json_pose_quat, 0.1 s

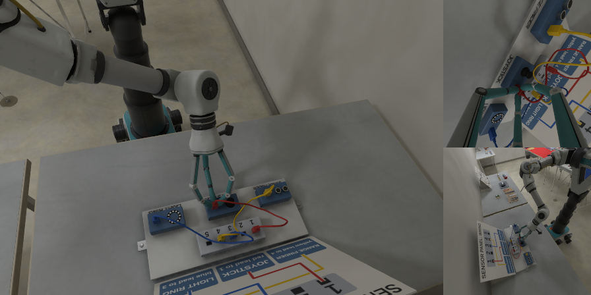R 643 65 860, 61 -7 -79, 78 -11 62, 7, tips 0 -2 196, 11 9 199, -11 9 199. Camera 850 -62 1503, -46 28 -84, 39 92 9
{"arm": {"position": [0.643, 0.065, 0.860], "rotation": [0.242, 0.712, 0.622, 0.219], "gripper": 0.007, "thumb": [0.000, -0.002, 0.196], "index": [0.011, 0.009, 0.199], "middle": [-0.011, 0.009, 0.199]}}

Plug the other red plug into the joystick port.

{"arm": {"position": [0.644, 0.064, 0.865], "rotation": [0.239, 0.713, 0.624, 0.215], "gripper": 0.014, "thumb": [0.000, 0.000, 0.196], "index": [-0.020, -0.002, 0.185], "middle": [0.020, -0.002, 0.185]}}
